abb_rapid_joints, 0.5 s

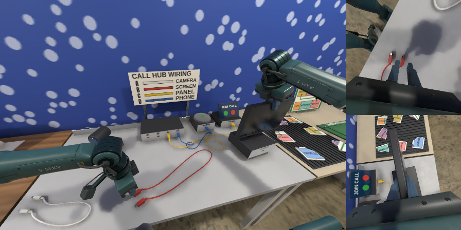R joints 103 68 -85 87 -117 111 93, 469 -537 266, 5 -49 -87, -99 -12 0, 18. L joints 82 37 -94 122 -102 81 20, 356 84 61, 3 -8 -100, 91 41 0, 21. Torso joints 355. Base. Camera 119 -20 504, 83 -17 -53, -20 -98 0
T_ROB_R: MoveAbsJ [102.6,68.4,-85.1,87.2,-117.2,111.1,92.6], vmax, fine, tool0;
T_ROB_R: g_MoveTo 17.9;
T_ROB_L: MoveAbsJ [82.1,36.8,-93.9,122.3,-101.8,81.4,20.4], vmax, fine, tool0;
T_ROB_L: g_MoveTo 20.7;
Set_torso [354.6];
Set_base [0.0,0.0,0.0];

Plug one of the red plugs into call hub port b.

T_ROB_R: MoveAbsJ [100.9,61.0,-85.0,79.7,-117.9,113.1,100.6], vmax, fine, tool0;
T_ROB_R: g_MoveTo 0.3;
T_ROB_L: MoveAbsJ [82.0,37.2,-93.9,122.8,-102.1,81.2,20.4], vmax, fine, tool0;
Set_torso [355.5];
